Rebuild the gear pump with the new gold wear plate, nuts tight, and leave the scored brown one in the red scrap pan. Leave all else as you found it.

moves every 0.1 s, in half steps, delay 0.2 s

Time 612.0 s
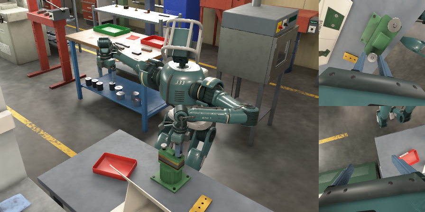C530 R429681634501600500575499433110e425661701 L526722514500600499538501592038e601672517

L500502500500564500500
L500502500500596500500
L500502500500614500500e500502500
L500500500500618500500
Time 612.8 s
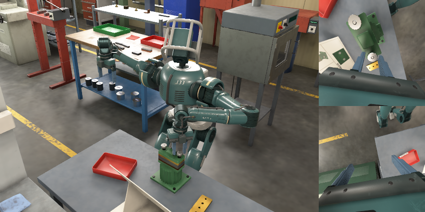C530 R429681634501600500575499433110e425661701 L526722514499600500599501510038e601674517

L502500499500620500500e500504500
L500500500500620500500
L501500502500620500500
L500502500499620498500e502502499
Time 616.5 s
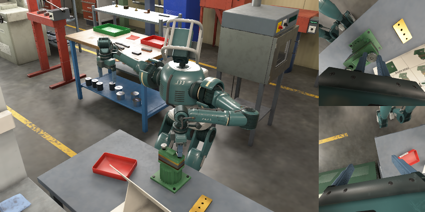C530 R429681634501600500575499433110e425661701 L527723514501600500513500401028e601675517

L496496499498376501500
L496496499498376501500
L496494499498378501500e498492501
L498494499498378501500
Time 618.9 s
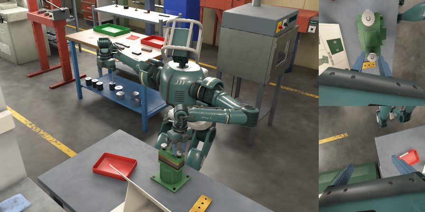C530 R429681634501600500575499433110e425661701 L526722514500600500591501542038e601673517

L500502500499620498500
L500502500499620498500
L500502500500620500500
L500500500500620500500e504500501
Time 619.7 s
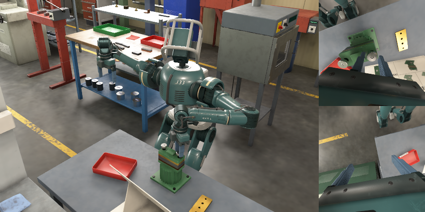C530 R429681634501600500575499433110e425661701 L526722514499600499522499402038e601675517

L500500500500620500500
L500500500500620500500
L500500500499620498500
L500500500499622498500e496500499
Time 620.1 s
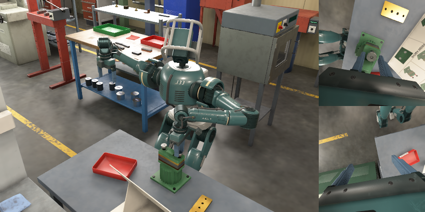C530 R429681634501600500575499433110e425661701 L526723514499600499438499422038e601675517

L500500500500622500500
L500500500500620500500
L500502500500618500500
L500502500499614498500e502502499
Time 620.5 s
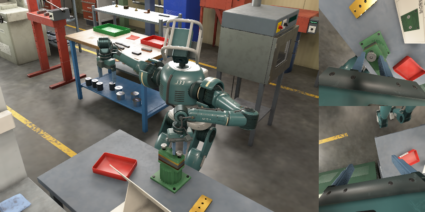C530 R429681634501600500575499433110e425661701 L526723514499600499400500500038e601676517

L500500500499600498462
L500500500500562500500
hold
hold
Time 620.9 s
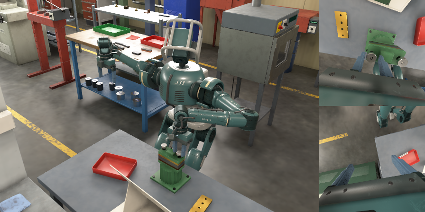C530 R429681634501600500575499433110e425661701 L526723514500600499432501573038e601677516

L499500502500500500500
hold
L499500502502494499500
L499500502502458499500
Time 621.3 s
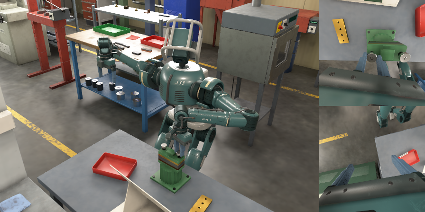C530 R429681634501600500575499433110e425661701 L526723514500600499439501579028e601677517

L499500502500418500500e500496500
L499500502501392502500
L499500502501382502500
L499500502501378502500e501490502
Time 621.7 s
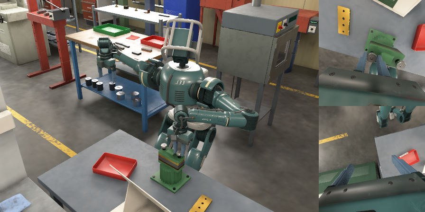C530 R429681634501600500575499433110e425661701 L527723514500600499413500549028e601677516

L497498503501376502500
L497498503501378502500
L497498503499378502500
L497498503499378502500
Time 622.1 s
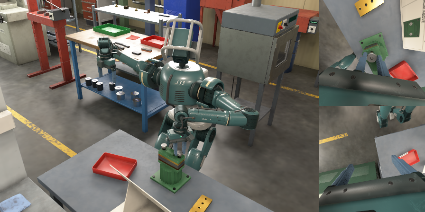C530 R429681634501600500575499433110e425661701 L527723514500600500407500463028e601676517

L496498501499378502500e502492501
L494498502499378502500
L494498502499376502500
L494496502499376502500
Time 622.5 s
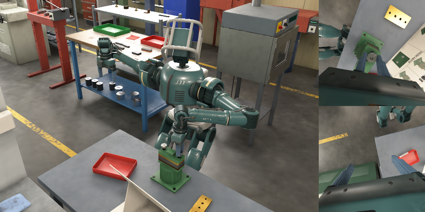C530 R429681634501600500575499433110e425661701 L527723514501600500469500405028e601675517

L494496500499378502500e501490502
L496496499499378502500
L496496499496378501500
L496496499496378501500
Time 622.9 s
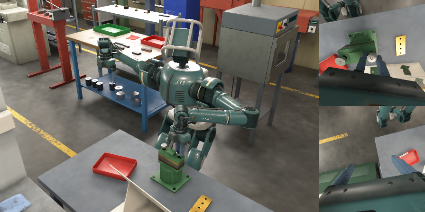C530 R429681634501600500575499433110e425661701 L527723514500600500555500417028e601674517

L496496499498376501500
L495496497498378501500e498490501
L497496497498378501500
L498494499498378501500
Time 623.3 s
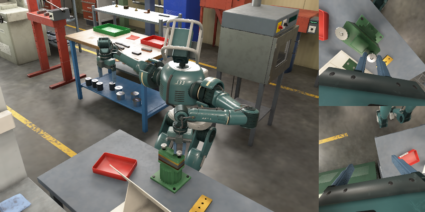C530 R429681634501600500575499433110e425661701 L527723514500600500600500491028e601674517

L498494499498378501500
L498494499498384501500e501488502
L498494499498398501500
L499494498498438501500
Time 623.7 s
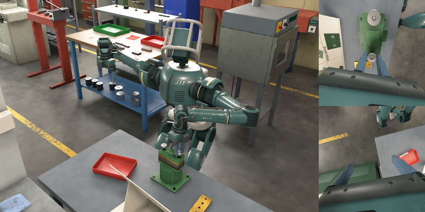C530 R429681634501600500575499433110e425661701 L526722514500600500570500572028e601673517

L499494498498476501500
hold
hold
L499494498498502501514
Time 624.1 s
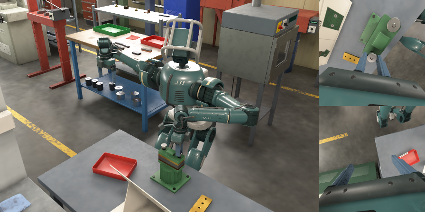C530 R429681634501600500575499433110e425661701 L526722514500600500538500592028e601672517

L499494498498502501510
hold
L501502502
L501502502500506500500
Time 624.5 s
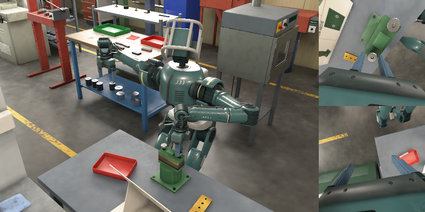C530 R429681634501600500575499433110e425661701 L526721514499600500539501592038e601672517

L500502500500542500500
L500502500499582498500
L500500500499608498500
L500500500500616500500e500502500
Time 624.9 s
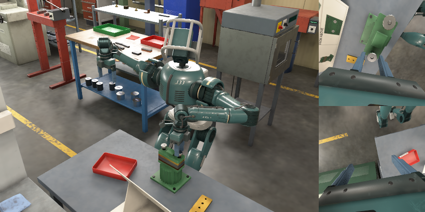C530 R429681634501600500575499433110e425661701 L526722514499600499557501582038e601672517

L500500500500620500500
L500500500500620500500
L500502500501622498500e502500499
L500502500501622498500
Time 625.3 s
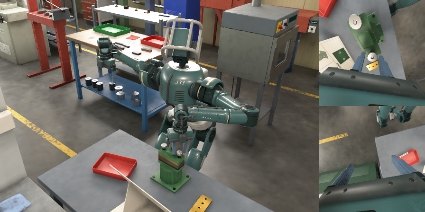C530 R429681634501600500575499433110e425661701 L526722514499600499599501511038e601673517

L500500500500620500500
L500500500500620500500
L500500500500620500500
L500502500500620500500e500500500
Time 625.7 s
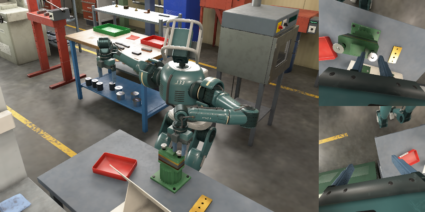C530 R429681634501600500575499433110e425661701 L526722514499600499570500429038e601674517

L500502500500622500500
L500500500500620500500
L500500500499622498500
L500500500499620498500e496500499
